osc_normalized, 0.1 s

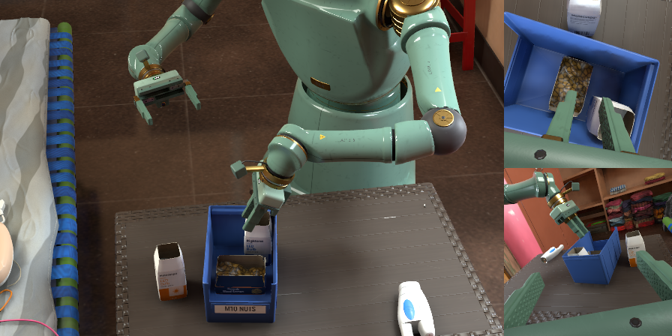R 511 -184 641, 44 89 -7, 89 -45 -7, 110. L 643 151 583, 26 -31 -91, -75 -66 1, 28. Camera 1610 937 1740, -60 -49 -63, -63 78 0

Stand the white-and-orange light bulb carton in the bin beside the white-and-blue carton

[0.000, 0.000, 0.000, 0.000, 0.000, 0.000, -1.00, 0.134, -0.053, 0.004, 0.004, -0.008, 0.050, 0.49]
